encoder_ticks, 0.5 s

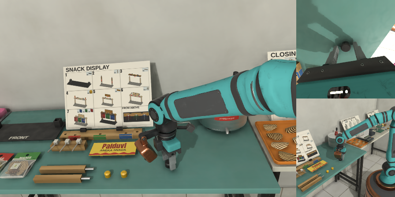R joints -20 -1 120 0 60 -76, 568 182 19, 0 0 -100, -99 -10 0, 46. Camera -40 381 641, 85 -21 -48, -30 -95 -11
1824,2038,3417,2049,2734,1182,46

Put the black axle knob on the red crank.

1824,2040,3420,2049,2730,1182,6
